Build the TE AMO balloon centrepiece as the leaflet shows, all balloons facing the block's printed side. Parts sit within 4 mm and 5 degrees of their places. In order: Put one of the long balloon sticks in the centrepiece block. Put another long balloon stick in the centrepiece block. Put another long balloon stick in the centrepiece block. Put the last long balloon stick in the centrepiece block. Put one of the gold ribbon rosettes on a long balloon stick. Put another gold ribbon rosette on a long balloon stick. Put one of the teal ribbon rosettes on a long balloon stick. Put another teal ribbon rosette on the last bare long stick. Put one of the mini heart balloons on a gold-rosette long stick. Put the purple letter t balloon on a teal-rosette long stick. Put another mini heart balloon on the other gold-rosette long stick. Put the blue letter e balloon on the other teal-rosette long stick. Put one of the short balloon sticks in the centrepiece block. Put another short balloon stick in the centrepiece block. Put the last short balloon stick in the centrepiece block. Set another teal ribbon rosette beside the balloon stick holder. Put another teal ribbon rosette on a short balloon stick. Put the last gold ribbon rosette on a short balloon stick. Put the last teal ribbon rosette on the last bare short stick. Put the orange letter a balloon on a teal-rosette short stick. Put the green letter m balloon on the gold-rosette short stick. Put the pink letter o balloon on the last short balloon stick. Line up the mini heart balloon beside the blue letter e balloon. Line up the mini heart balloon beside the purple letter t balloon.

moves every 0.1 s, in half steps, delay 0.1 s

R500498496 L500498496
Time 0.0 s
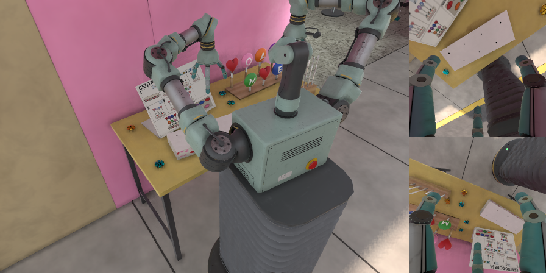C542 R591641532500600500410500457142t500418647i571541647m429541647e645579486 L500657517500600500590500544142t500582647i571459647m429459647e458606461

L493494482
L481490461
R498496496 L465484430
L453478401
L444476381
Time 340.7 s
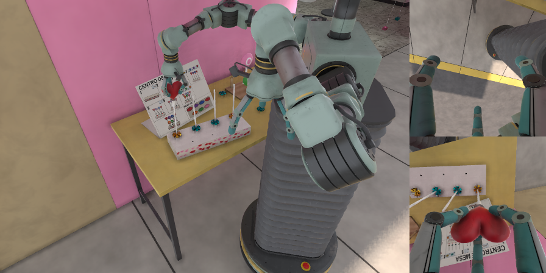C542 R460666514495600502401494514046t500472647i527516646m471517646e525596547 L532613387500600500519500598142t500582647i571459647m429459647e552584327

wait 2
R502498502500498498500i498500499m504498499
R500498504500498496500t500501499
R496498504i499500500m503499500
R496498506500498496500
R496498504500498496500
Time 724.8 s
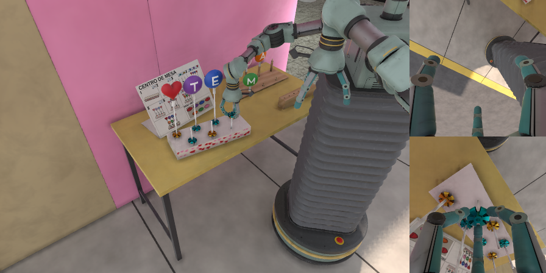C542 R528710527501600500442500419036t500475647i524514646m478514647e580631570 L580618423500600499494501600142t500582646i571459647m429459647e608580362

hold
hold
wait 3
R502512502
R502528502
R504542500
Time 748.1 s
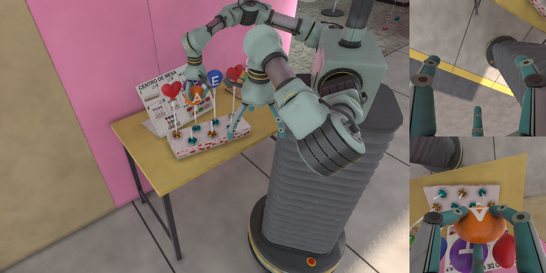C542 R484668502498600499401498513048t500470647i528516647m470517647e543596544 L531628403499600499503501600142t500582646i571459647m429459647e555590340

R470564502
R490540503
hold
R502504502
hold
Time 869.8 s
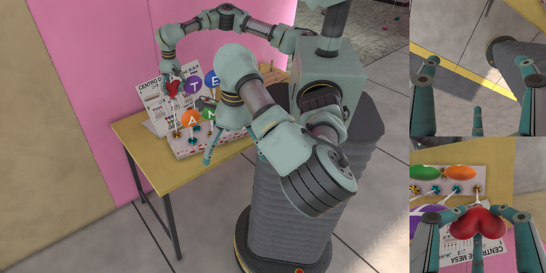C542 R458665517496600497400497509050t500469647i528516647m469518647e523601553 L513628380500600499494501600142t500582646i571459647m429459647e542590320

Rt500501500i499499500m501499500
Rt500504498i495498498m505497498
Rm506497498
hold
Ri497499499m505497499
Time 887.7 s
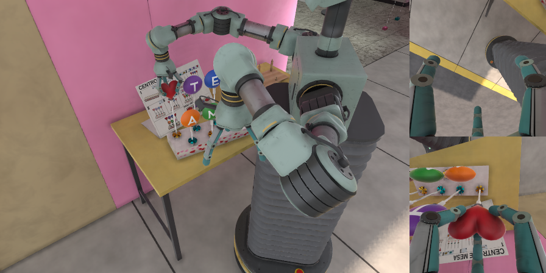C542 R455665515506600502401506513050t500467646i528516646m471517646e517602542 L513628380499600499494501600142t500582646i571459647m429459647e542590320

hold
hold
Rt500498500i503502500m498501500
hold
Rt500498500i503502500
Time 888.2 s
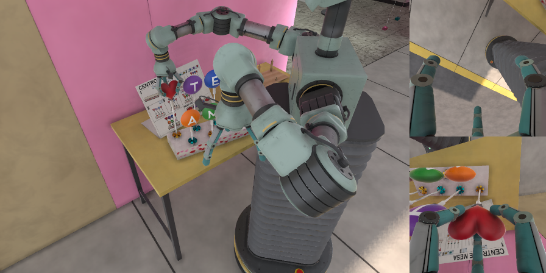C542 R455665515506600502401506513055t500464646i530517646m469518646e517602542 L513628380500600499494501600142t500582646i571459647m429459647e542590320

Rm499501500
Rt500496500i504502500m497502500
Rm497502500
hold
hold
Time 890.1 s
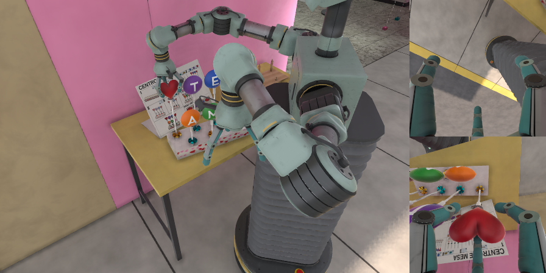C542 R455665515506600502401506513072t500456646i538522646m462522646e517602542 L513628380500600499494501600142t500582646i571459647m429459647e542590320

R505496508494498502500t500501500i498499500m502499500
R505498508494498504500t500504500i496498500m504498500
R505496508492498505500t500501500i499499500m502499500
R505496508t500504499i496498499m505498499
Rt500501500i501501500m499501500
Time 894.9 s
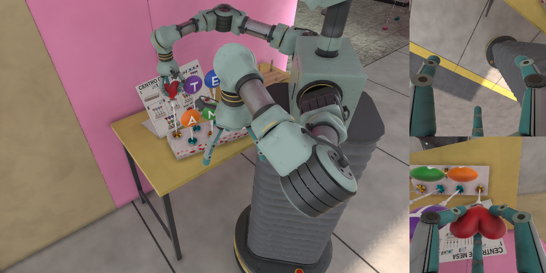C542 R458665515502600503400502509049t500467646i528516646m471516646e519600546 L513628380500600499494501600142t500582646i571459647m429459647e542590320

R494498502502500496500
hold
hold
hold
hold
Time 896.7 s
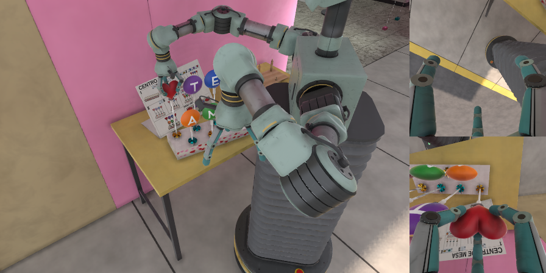C542 R456665515505600503400504509050t500467646i528516646m471516646e518601543 L513628380500600499494501600142t500582646i571459647m429459647e542590320

Rt500501500m501500500
Rt500499500i501500500m500500499
Rt500498500i502501500m499501500
hold
Ri501501500
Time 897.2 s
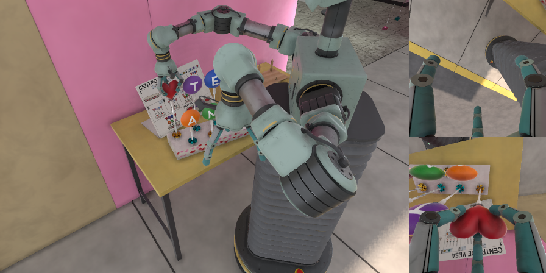C542 R456665515505600503400504509052t500466646i530516646m470517646e518601543 L513628380500600499494501600142t500582646i571459647m429459647e542590320

Rt500498500i502502500m498501500
Rt500498500m497501500
Rt500498500
Ri501501500
Rt500496500i504502500m497502500
hold
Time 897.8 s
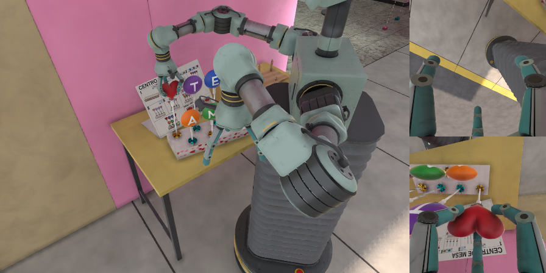C542 R456665515505600503400504509058t500463646i532519646m467518646e518601543 L513628380500600499494501600142t500582646i571459647m429459647e542590320

hold
hold
Rt500496500i504502500m496503500
hold
Rm497502500
hold
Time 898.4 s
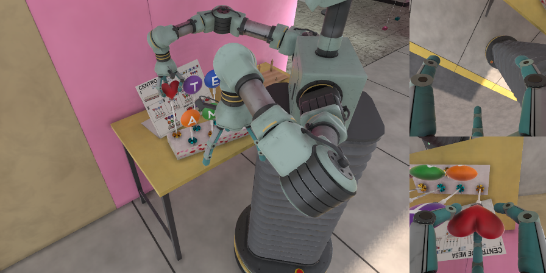C542 R456665515505600503400504509070t500457646i537521646m463521646e518601543 L513628380500600499494501600142t500582646i571459647m429459647e542590320

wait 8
R504478502
R504458502
R504434502
R506420502t500502500i498499500m502499500
R514410503t500505499i493496499m507496499
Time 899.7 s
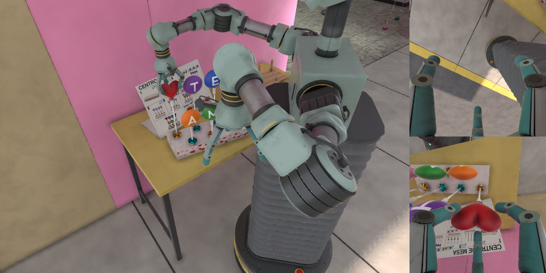C542 R456660515505600503400504509072t500456646i539522646m462522646e518598543 L513628380500600499494501600142t500582646i571459647m429459647e542590320

R531408510498500502500t500503500i497499500m503498500
R565422520496500504500t500510501i492496501m508495501
R600440532496502504500t500510501i491495501m510494501
R627454540496502504500t500511500i490494500m510494500
R635460543496502504500t500512500i489494500m511494500
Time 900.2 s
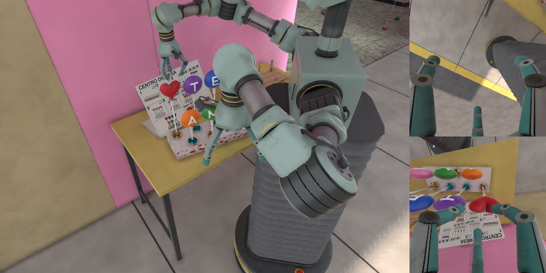C542 R464644517503600502400502509054t500466647i531518647m470517647e525587550 L513628380500600499494500600142t500582646i571459647m429459647e542590320

R637462543t500512500i489494500m511494500
R631462540t500504499i497498499m503498499
R614468535498500500500t500508497i489494496m511493495
R592476528498500500500t500503500i497498500m503498500
R559486518t500506498i492495497m508495497
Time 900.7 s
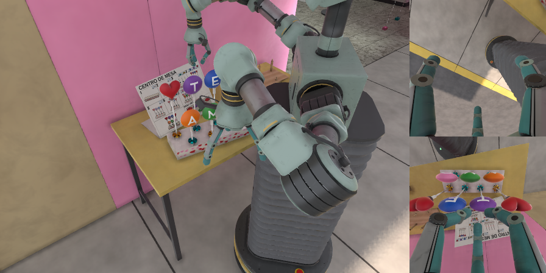C542 R492636525499600501400499510021t500481645i516510645m485509645e549579571 L513628380500600499494501600142t500582646i571459647m429459647e542590320

Rt500513494i484491491m516491491
R512498503t500500501i501500501m498501501
Rt500502500i497498499m503498499
Rt500493504i508505505m491506505
Rt500496502i505503503m494504503
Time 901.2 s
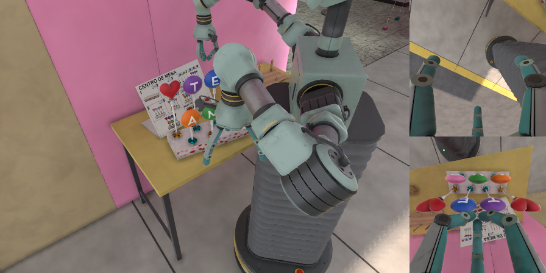C542 R497635527500600500400500510008t500486644i510506643m490505643e551579573 L513628380500600499494501600142t500582646i571459647m429459647e542589320

hold
hold
hold
hold
R523492486t500495500i505503500m496502500
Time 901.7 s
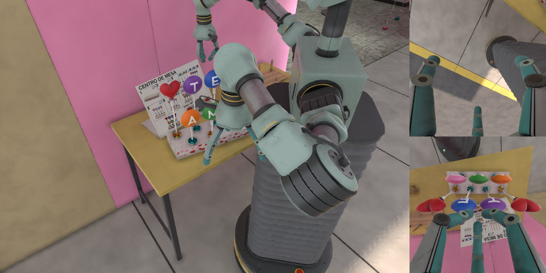C542 R498635527500600500400500510019t500482646i515508646m484509646e551579573 L513628380499600499494501600142t500582646i571459647m429459647e542590320

R546486471
R573476451t500488500i511506500m489506500
R588472442t500496500i504502500m496502500
R586472440t500490500i509505500m491505500
R573478449t500485500i513508500m487508500
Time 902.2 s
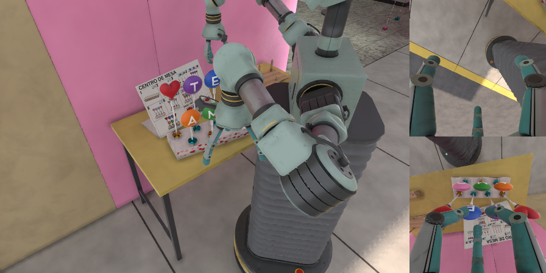C542 R508632519499600500400499510037t500473646i523513646m477513646e555575572 L513628380500600499494501600142t500582646i571459647m429459647e542590320

R548486467t500478500i520512500m480512500
Rt500475500i523514500m477514500
Rt500474500i524514500m476514500
Rt500474500i524514500m476514500
R504498502t500476500i523513500m477513500
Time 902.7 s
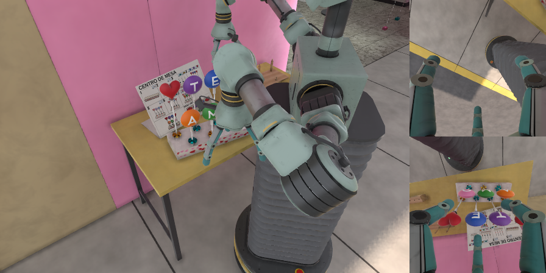C542 R515630513500600500400500510113t500435647i556532647m444532647e557570570 L513628380500600499494501600142t500582646i571459647m429459647e542589320

Rt500486500
Rt500494500
Rt500495499
Rt500497500
hold
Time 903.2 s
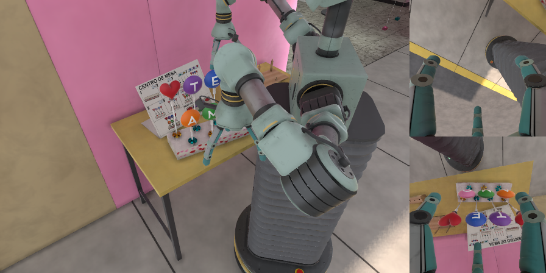C542 R516630513500600500400500510142t500418647i571541647m429541647e557570570 L513628380499600499494501600142t500582646i571459647m429459647e542590320

Rt500501500
hold
hold
hold
hold
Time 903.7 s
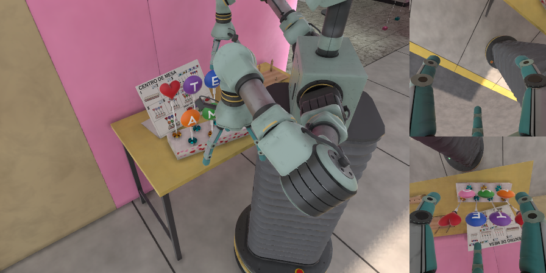C542 R516630513500600500400500510142t500418647i571541647m429541647e557570570 L513628380500600499494501600142t500582646i571459647m429459647e542590320

hold
hold
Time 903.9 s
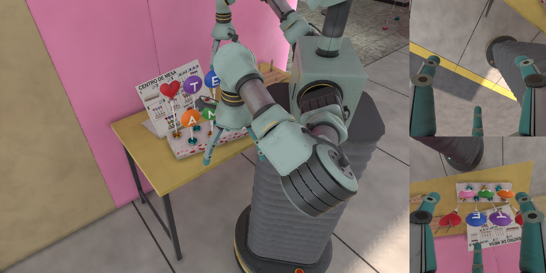C542 R516630513500600500400500510142t500418647i571541647m429541647e557570570 L513628380500600499494501600142t500582646i571459647m429459647e542590320

hold
hold
hold
hold
hold
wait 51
done
